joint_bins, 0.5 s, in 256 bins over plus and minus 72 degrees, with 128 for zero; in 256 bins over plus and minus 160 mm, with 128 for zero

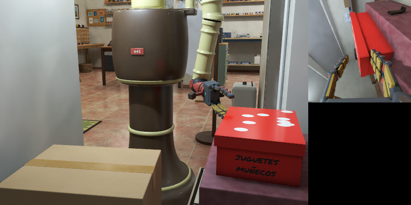R joints -68 68 70 54 37 -92 -78, 376 412 695, 85 51 -13, -16 2 -99, 66. Torso joints 323. Camera 1444 449 943, -93 -28 -22, -28 96 -1

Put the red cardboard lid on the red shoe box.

124 128 129 129 132 127 130 137 128
